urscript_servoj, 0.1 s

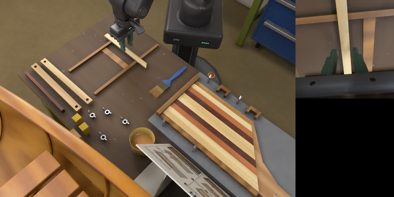R joints 36 31 111 1 38 -91, 314 -267 44, 0 0 -100, 81 -59 0, 28. Torso joints 447. Base. Camera 1040 -97 846, -52 -6 -85, -14 99 2
servoj([0.6356, 0.5407, 1.9324, 0.0093, 0.6671, -1.5850])
rq_move(190)
set_torso([0.447])
set_base([0.000, 0.000, 0.0000])

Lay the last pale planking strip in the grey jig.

servoj([0.6441, 0.5489, 1.9325, -0.0012, 0.6568, -1.5853])
set_base([0.000, 0.000, -0.0002])
